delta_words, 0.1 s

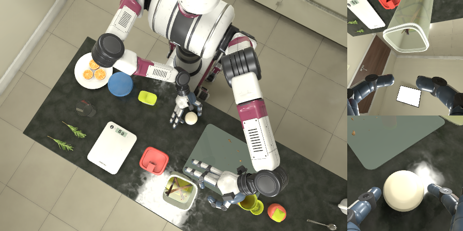R 82 1143 163, 24 71 -66, -91 -7 -40, 74, tips 0 -48 145, 23 95 136, 0 43 146, -23 95 136. L 101 800 -137, -67 69 -26, 52 19 -83, 30, tips 0 25 129, 23 -103 129, 0 -23 131, -23 -103 129. Camera 1192, 0 99 15, 100 0 0

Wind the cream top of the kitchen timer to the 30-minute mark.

R left 2 near 2 ccw 21 close 2t500502500i500508493m500501500r500508493 L down 1 open 1t500500500i500500501m500500500r500500501
